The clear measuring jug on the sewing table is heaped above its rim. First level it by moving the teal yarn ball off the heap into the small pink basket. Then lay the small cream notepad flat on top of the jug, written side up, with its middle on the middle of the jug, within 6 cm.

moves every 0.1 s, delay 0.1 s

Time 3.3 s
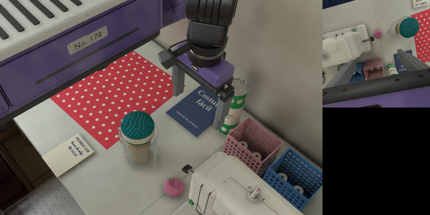C551 R523642364500600500434500575110e535614439

R499499500
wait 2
Re501499501
hold
Re502497502
Re503496502
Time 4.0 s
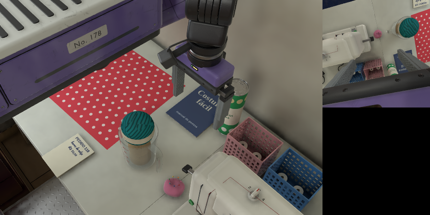C551 R523642364500600500434500575110e536613439

Re503496502
Re503496502
R499500500e503495503
Re503495503
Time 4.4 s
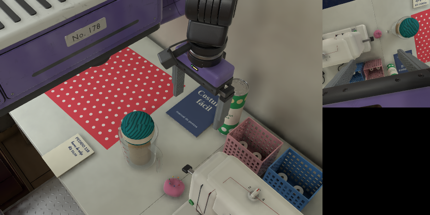C551 R523642364500600500434500575110e537611440

Re504494503
Re504493503
Re504493503
R500499501e505493503
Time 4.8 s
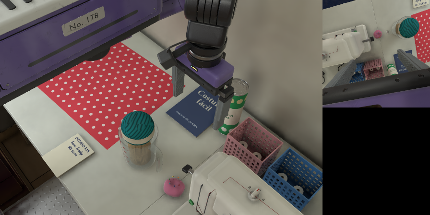C551 R523643364500600500434500575110e538609441

Re505492503
Re504492503
Re504492502
R499499500e505492502
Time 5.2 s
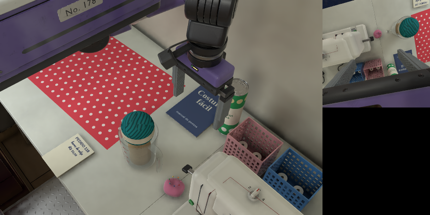C551 R523643365500600500434500575110e541604442

Re505491503
Re504490503
Re504491502
Re504491502
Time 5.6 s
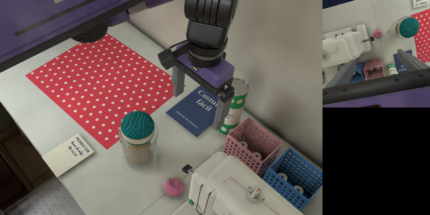C551 R523643364500600501434500575110e543600443

Re504491502
Re504491502
Re504490502
Re503490502
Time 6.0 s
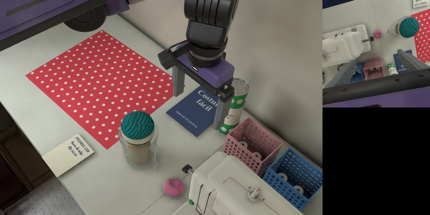C551 R523643364500600500434500575110e545596444

Re503491502
Re503492502
Re503491501
Re503491501
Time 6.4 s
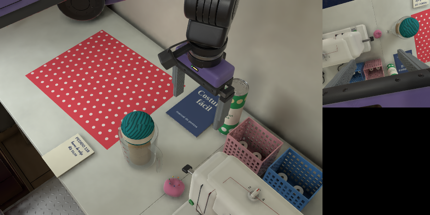C551 R523643364500600500434500575110e546593445

Re503491501
Re502490501
Re502491501
Re502492501
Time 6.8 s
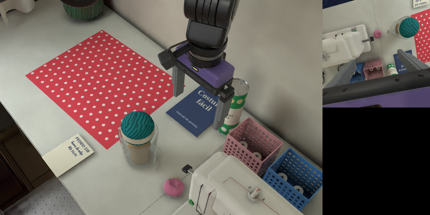C551 R523643364500600501434500575110e547588445

Re502492501
Re502491501
Re502490501
Re502490500
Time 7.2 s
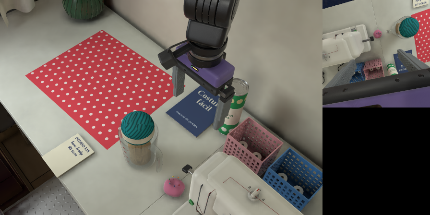C551 R523643364500600501434499575110e548584445

Re501490500
R499498500e501492501
Re501494501
Re501495501
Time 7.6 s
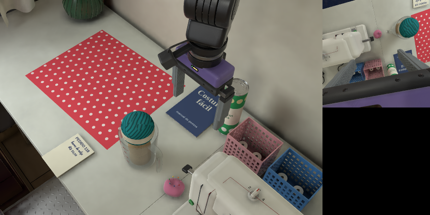C551 R523643364500600500434499575110e548581445

hold
Re501494500
hold
Re500494500
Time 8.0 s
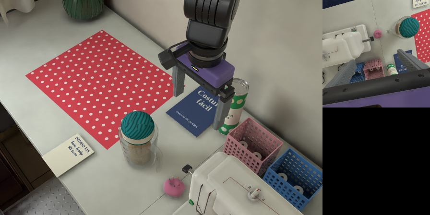C551 R523642364500600501434500575110e549579446

Re500495500
Re500495500
R499498501e500499500
Re500499501
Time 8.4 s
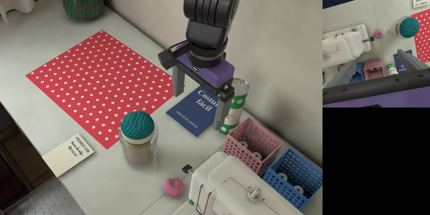C551 R523643364500600500434499575110e549576446

hold
hold
hold
hold
R498500500500501501500
